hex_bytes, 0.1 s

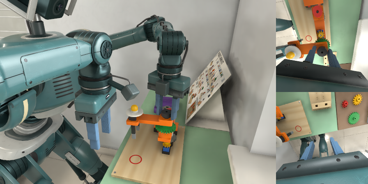R -89 293 384, -1 100 0, -26 -1 -97, 52. L 85 312 518, 0 100 1, 81 0 -59, 39. Base. Camera 1253, 0 42 91, 100 0 0

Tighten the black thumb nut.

80080080080080080085F80B80280080080377DA5F800800800
